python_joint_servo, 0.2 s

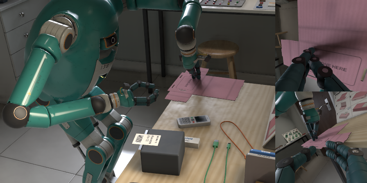R joints 14 62 -37 135 87 21 59, 384 -107 27, 72 70 3, 65 -65 -40, 21, tips 0 -20 145, 12 18 146, -12 18 146. L joints 116 35 -84 90 -95 100 -9, 503 53 17, 4 35 -94, 0 -94 -35, 0, tips 0 -22 143, 12 -23 157, -12 -24 157. Torso joints 350. Base. Camera 915 -1310 725, -39 79 -47, 91 41 -8
right.servo_j([0.246, 1.083, -0.647, 2.356, 1.512, 0.363, 1.023])
right.gripper.move(0.021)
right.move_thumb(0.000, -0.020, 0.145)
right.move_index(0.012, 0.018, 0.146)
right.move_middle(-0.012, 0.018, 0.146)
left.servo_j([2.023, 0.605, -1.462, 1.575, -1.665, 1.749, -0.165])
left.gripper.move(0.000)
left.move_thumb(0.000, -0.022, 0.143)
left.move_index(0.012, -0.023, 0.157)
left.move_middle(-0.012, -0.024, 0.157)
torso.move(0.350)
base.move(0.000, 0.000, 0.000)

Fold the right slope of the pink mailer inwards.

right.servo_j([0.221, 1.004, -0.663, 2.342, 1.517, 0.414, 1.047])
right.move_index(0.012, 0.019, 0.146)
right.move_middle(-0.012, 0.019, 0.146)
left.servo_j([2.015, 0.610, -1.463, 1.581, -1.668, 1.739, -0.163])
left.move_thumb(0.000, -0.037, 0.133)
left.move_index(0.012, -0.010, 0.155)
left.move_middle(-0.012, -0.015, 0.156)
